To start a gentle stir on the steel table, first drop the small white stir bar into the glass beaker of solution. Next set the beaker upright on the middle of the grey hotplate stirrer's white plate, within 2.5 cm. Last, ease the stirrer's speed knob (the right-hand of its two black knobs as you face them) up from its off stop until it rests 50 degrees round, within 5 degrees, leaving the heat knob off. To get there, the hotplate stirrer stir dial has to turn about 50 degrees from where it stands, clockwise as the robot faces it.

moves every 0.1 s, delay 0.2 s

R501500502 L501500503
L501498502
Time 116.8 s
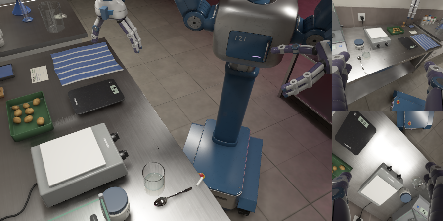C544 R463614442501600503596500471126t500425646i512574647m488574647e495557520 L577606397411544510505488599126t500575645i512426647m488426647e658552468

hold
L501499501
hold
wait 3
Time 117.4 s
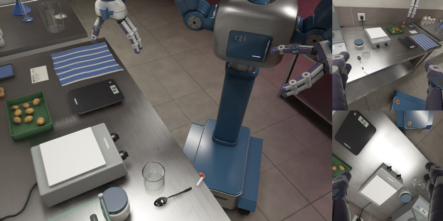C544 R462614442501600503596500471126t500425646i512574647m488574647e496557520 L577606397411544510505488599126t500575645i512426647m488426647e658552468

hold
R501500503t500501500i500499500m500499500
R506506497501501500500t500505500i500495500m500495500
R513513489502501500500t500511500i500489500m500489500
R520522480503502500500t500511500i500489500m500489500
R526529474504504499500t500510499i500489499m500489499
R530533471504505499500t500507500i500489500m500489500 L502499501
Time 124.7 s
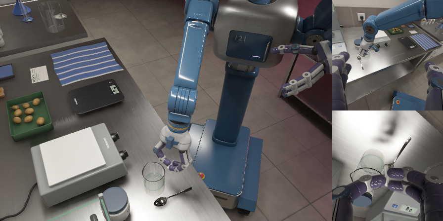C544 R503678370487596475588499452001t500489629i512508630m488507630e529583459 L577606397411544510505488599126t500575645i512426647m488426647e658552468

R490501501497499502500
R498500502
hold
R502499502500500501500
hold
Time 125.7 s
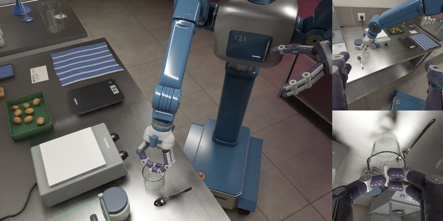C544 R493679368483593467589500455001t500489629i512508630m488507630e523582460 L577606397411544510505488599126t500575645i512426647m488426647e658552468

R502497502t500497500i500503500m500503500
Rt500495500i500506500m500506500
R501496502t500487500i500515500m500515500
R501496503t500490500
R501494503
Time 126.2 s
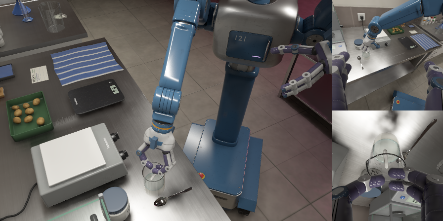C544 R493680368483593467589500455006t500486629i512510630m488509630e523583460 L577606397411544510505488599126t500575645i512426647m488426647e658552468

R501491502
R501488502
R501488503
R501492503
hold
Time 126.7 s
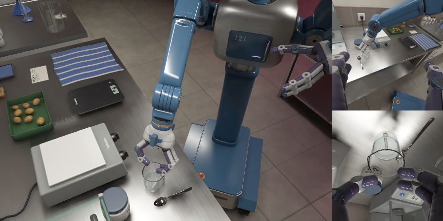C544 R493677368483593467589500455029t500476629i512523630m488523631e523581461 L577606397411544510505488599126t500575645i512426647m488426647e658552468

hold
hold
Rt500498502i500502502m500502502
Rt500489511i500512511m500513511
Rt500470518i500531517m500531517
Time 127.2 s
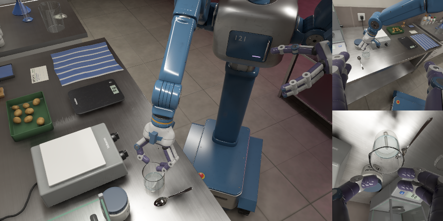C544 R493675368483593467589500455030t500476629i512523630m488523631e523580462 L577606397411544510505488599126t500575645i512426647m488426647e658552468

Rt500459515i500539515m500540515
Rt500461506i500535507m500535507
hold
Rt500488498i500512498m500512498
hold
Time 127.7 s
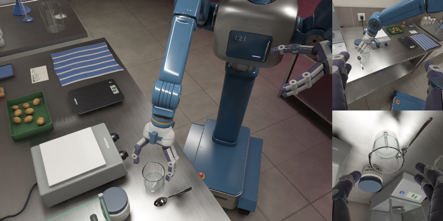C544 R493675368483593467589500455107t500437648i512562648m488562649e523580462 L577606397411544510505488599126t500575645i512426647m488426647e658552468

Ri500504499
R501500502t500502500i500497500m500498499
R502507503t500505500i500495500m500496500
R502517504t500508500i500492500m500492500
R502525504t500512500i500489500m500488500
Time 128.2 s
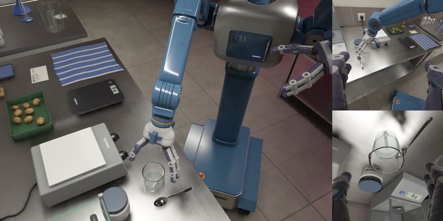C544 R493675368483593467589500455126t500426646i512573647m488573647e523581462 L577606397411544510505488599126t500575645i512426647m488426647e658552468

R502529503t500510500i500489500m500489500
R502526503t500508500i500489500m500489500
R502521503t500506500i500489500m500490500
R502511502t500505500i500496500m500496500
R501503502t500506500i500496500m500496500
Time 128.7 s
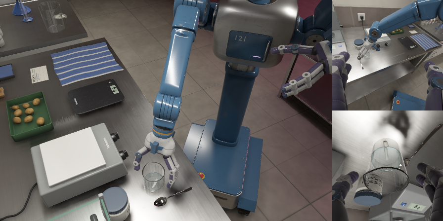C544 R493688369483593467589500455101t500440646i512558647m488558647e522586458 L577606397411544510505488599126t500575645i512426647m488426647e658552468

Rt500501500i500499500m500500499
Rt500501500i500495500m500495500
Rt500502500
Rt500504499i500496500m500495500
Rt500505500i500496500m500495500
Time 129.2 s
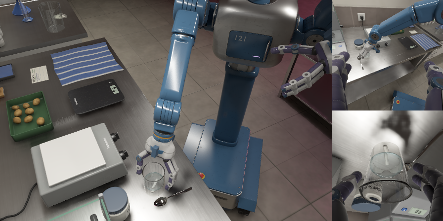C544 R493691369483593467589500455089t500445646i512551647m488552647e522588457 L577606397411544510505488599126t500575645i512426647m488426647e658552468

Rt500504500i500496500m500495500
Rt500503500i500495500m500495500
Rt500503500i500495500m500495500
Rt500504500i500495500m500495500
Rt500504500i500495500m500495500
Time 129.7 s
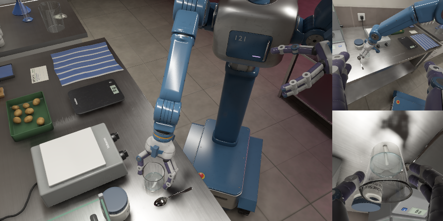C544 R493691369483593467589500455077t500450646i512545647m488544647e522588457 L577606397411544510505488599126t500575645i512426647m488426647e658552468

Rt500504500i500495500m500495500
Rt500504500i500495500m500495500
Rt500504500i500495500m500495500
Rt500499500i500499500m500495500
Rt500503500i500497500m500498500
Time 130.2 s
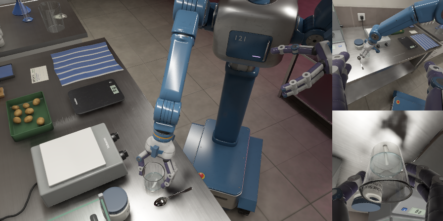C544 R493691369483593467589500455066t500455646i512538647m488538647e522588457 L577606397411544510505488599126t500575645i512426647m488426647e658552468

Rt500510499i500493499m500494499
Rt500518498i500488498m500490498
Rt500519498i500487498m500488498
Rt500519497i500486497m500486497
Ri500485497
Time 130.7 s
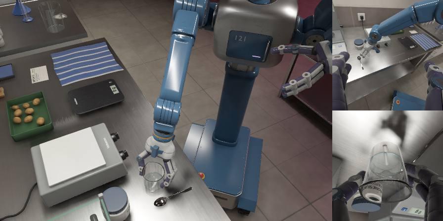C544 R493691369483593467589500455062t500457646i512537647m488536647e522588457 L577606397411544510505488599126t500575645i512426647m488426647e658552468

hold
R501491503
R500481503
R496468504499501500500
R491460506
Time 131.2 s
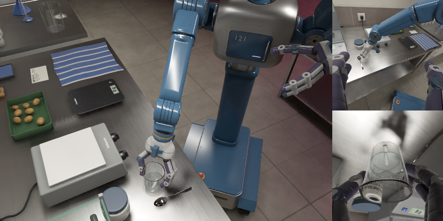C544 R493690369483593467589500455061t500458646i512536647m488535646e522587457 L577606397411544510505488599126t500575645i512426647m488426647e658552468

R487455507500502500500
R483455507500502500500
R476459508500503501500
R470467510500503501500
R464476512500503500500
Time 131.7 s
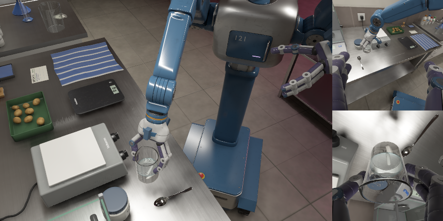C544 R487671371483593467588499452061t500458646i512536647m488535646e520578464 L577606397411544510505488599126t500575645i512426647m488426647e658552468

R459483513500504500500
R455489514500505500500
R455495514500504501500
R455498515500504501500
R456500515500504501500
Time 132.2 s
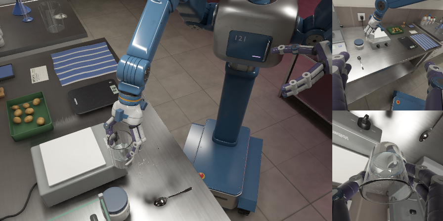C544 R468659375481593468585499447061t500458646i512536647m488535646e508576471 L577606397411544510505488599126t500575645i512426647m488426647e658552468

R456500515500504501500
R456500516500504501500
R457500516501505501500
R460502517501504500500
R469503515501503500500
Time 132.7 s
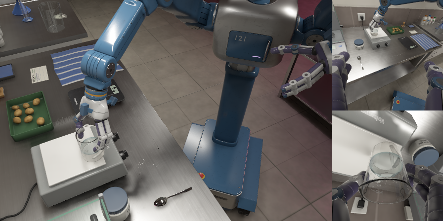C544 R443660381479593469581499442061t500458646i512536647m488535646e494582474 L577606397411544510505488599126t500575645i512426647m488426647e658552468

R479503513
R491501511500502501500
R500501510
hold
R504502508
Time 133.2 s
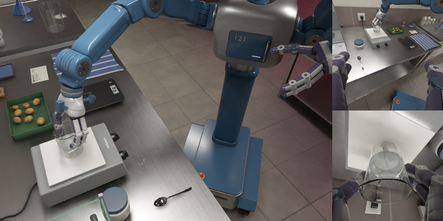C544 R428661385478593471579499438061t500458646i512536647m488535646e487590473 L577606397411544510505488599126t500575645i512426647m488426647e658552468

hold
hold
R504510507
R504516507
R504517508
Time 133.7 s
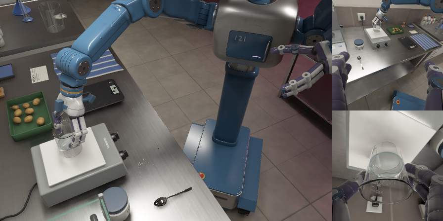C544 R427661385477593470578500438061t500458646i512536647m488535646e487590474 L577606397411544510505488599126t500575645i512426647m488426647e658552468

R504515509t500514498i500489498m500490498
R504509509t500505500i500496500m500497500
Rt500499500i500501500m500501500
R504504509t500497500i500503500m500503500
R504503508t500495500i500505500m500505500
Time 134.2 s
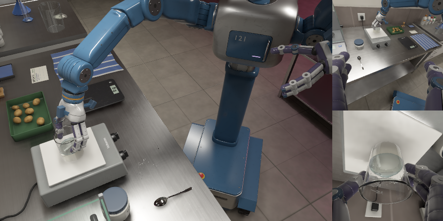C544 R427666385477593470578500438062t500457646i512537647m488536646e486592473 L577606397411544510505488599126t500575645i512426647m488426647e658552468

R504502508t500483500i500520500m500521500
R504499509m500521500
R506491511t500490500i500514500m500515500
R508483513t500500499i500504499m500504499
R510475517500501500500t500502500
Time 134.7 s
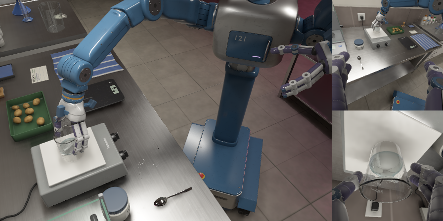C544 R427665385477593470578500438091t500443646i512552647m488552647e486592473 L577606397411544510505488599126t500575645i512426647m488426647e658552468

R513472522500502498500t500509500i500496500m500496500
R516476529498503493500i500495500m500495500
R520485533495504489500t500511500i500489500m500489500
R523489534493505486500i500488500m500488500
R528492533494505485500t500506500i500488500m500488500
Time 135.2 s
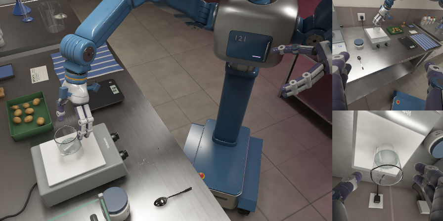C544 R433653391480593469577495437089t500448646i512554647m488554647e487580482 L577606397411544510505488599126t500575645i512426647m488426647e658552468

R534494529494503485500t500504500i500489500m500489500
R539494527494502485500t500505500i500495500m500495500
R540493524494501486500t500506500i500495500m500495500
R536493521495500488500t500503500i500498500m500498500
R527495518497499490500i500494500m500494500
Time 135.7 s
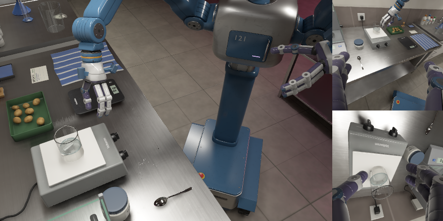C544 R450649405502590457569468435065t500456646i512538647m488538647e482571506 L577606397411544510505488599126t500575645i512426647m488426647e658552468

R519497514498499493500t500504500i500498500m500498500
R510498509t500506499i500496499m500496499
Rt500503500i500501500m500501500
Rt500501500
hold
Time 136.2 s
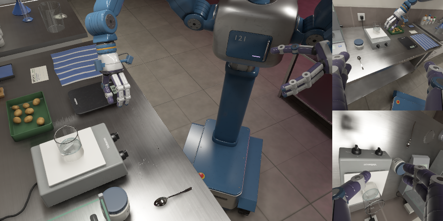C544 R463647411515586452564454438055t500462646i512534647m488534647e479570518 L577606397411544510505488599126t500575645i512426647m488426647e658552468

hold
hold
hold
R500500506
hold
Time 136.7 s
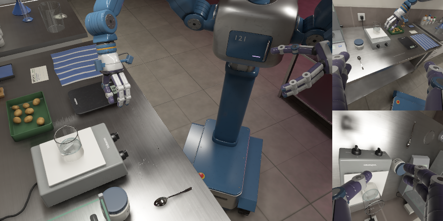C544 R463647411515586452564454438055t500463646i512535647m488535647e479570518 L577606397411544510505488599126t500575645i512426647m488426647e658552468

hold
hold
R500499504500501499500
R503499500500504498500
R509500494499510495500
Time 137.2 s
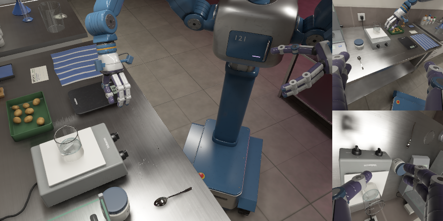C544 R463647411515586452564454438055t500463646i512535647m488535647e479570518 L577606397411544510505488599126t500575645i512426647m488426647e658552468

R515502487497517491500
R519504480496523488500
R522506474496530484500
R523509471495537481500
R522514471494543478500
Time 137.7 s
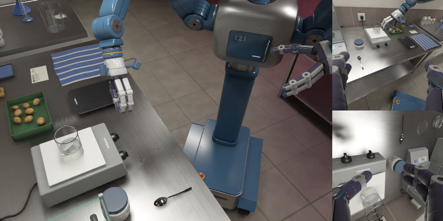C544 R469648404514583446543446428055t500463646i512535647m488535647e483567512 L577606397411544510505488599126t500575645i512426647m488426647e658552468

R518520475493548476500
R513526481493552476500
R508533491492556477500
R502536504492557480500
R495536516490559483500
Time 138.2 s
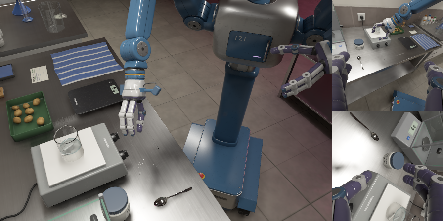C544 R479657387496575434459438433055t500463646i512535647m488535647e498563494 L577606397411544510505488599126t500575645i512426647m488426647e658552468

R491535526488557489500
R490533537486555494500
R490526543486549499500
R491520547486544502500
R492513545488537505500
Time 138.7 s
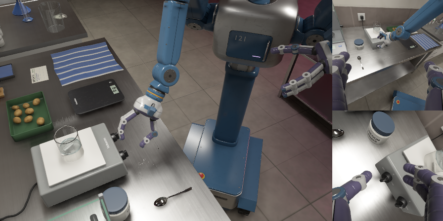C544 R475674395451569447414452517055t500463646i512535647m488535647e519567476 L577606397411544510505488599126t500575645i512426647m488426647e658552468

R494507541490530507500
R497504534492522506500
R499501523494514505500
R500500513497508503500
hold
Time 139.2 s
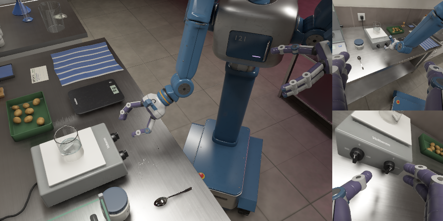C544 R470681417421556474446458573055t500463646i512535647m488535647e534573466 L577606397411544510505488599126t500575645i512426647m488426647e658552468

hold
hold
R498504502498499503500t500501500i500499500m500499500
R495510501496497507500
R493516500494494510500t500504499i500497499m500497499
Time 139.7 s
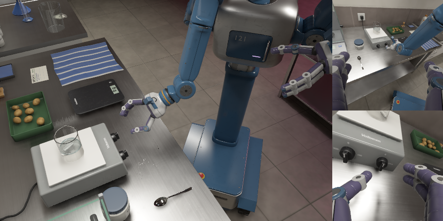C544 R469681420418553478452458577055t500463646i512535647m488535647e536575465 L577606397411544510505488599126t500575645i512426647m488426647e658552468

R491520499493493512500t500503500i500497500m500497500
R489522498492493513500t500503500
R488520498492493512500t500503500i500497500m500497500
R486516496494494509500t500503500m500498500
R484511495496496506500i500497500m500497500
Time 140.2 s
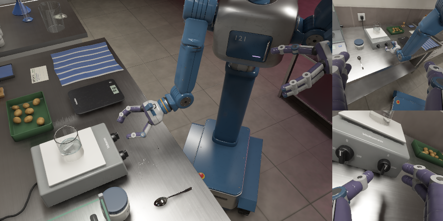C544 R465689418413535466453458577049t500467645i512533646m488533646e527588456 L577606397411544510505488599126t500575645i512426647m488426647e658552468

R485506495498498504500t500503500
R487502496t500500501i500501500m500500501
R493500498t500504500i500498500m500498500
Rt500499500i500499500m500499500
R501499501
